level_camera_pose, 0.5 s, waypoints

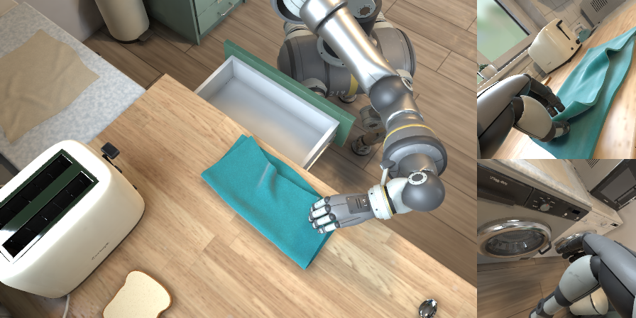R -158 786 932, 0 100 0, -100 0 -9, 81, tips 13 -10 103, 18 89 104, 3 89 105, -11 90 102, -24 88 86. L 141 756 231, -44 89 -5, 89 45 11, 14, tips 12 -25 105, 18 -51 105, 3 -52 105, -11 -51 102, -23 -53 92. Camera 1696, -3 90 43, 100 4 0
R460696483500600500400500491081t500500500i500500500m500500500r500500500l500500500 L535689308456589495589545511014t500500500i500500500m500500500r500500500l500500500

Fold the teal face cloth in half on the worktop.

L536687308462592495591539512023t500503500i500494500m500496500r500494500l500495500
